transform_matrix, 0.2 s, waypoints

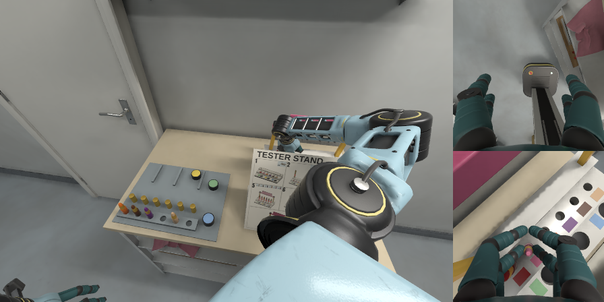R 246 -694 94, -12 -51 -85, -97 25 -1, 0, tips 19 -9 129, 19 8 129, -19 13 131, -19 -13 131. L 383 149 119, 0 0 -100, 0 -100 0, 112, tips 19 66 131, 19 -66 131, -19 -66 131, -19 66 131. Base. Head -50 45. Camera 105 -65 666, 45 -55 -70, -77 -64 0
right matrix: -0.221 -0.968 -0.120 0.246 -0.824 0.251 -0.507 -0.694 0.521 -0.013 -0.853 0.094; gripper: 0.000; thumb: 0.019 -0.009 0.129; index: 0.019 0.008 0.129; middle: -0.019 0.013 0.131; ring: -0.019 -0.013 0.131
left matrix: 1.000 0.000 -0.002 0.383 0.000 -1.000 0.001 0.149 -0.002 -0.001 -1.000 0.119; gripper: 0.112; thumb: 0.019 0.066 0.131; index: 0.019 -0.066 0.131; middle: -0.019 -0.066 0.131; ring: -0.019 0.066 0.131
base: 0.000 0.000 0.000
head: -0.880 0.778

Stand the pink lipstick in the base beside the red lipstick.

right matrix: -0.221 -0.968 -0.120 0.245 -0.825 0.251 -0.507 -0.693 0.521 -0.013 -0.854 0.094; gripper: 0.004; thumb: 0.019 -0.012 0.130; index: 0.019 0.012 0.129; middle: -0.019 0.010 0.130; ring: -0.019 -0.011 0.130
left matrix: 1.000 0.000 -0.001 0.383 0.000 -1.000 0.000 0.149 -0.001 0.000 -1.000 0.119
base: 0.000 0.000 -0.001
head: -0.892 0.779
